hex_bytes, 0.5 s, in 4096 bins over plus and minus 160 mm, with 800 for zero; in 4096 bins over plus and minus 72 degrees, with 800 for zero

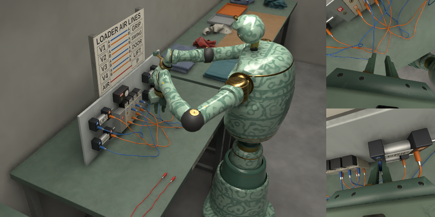R -47 1016 1759, -51 82 26, 44 0 90, 10. L -7 1013 1450, -6 98 20, 95 -1 31, 26. Base. Camera 1234, 1 57 82, 100 -1 0

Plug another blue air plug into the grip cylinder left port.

8737FD85C805802802F067FD8027FE800800800C437FC7FF7FF
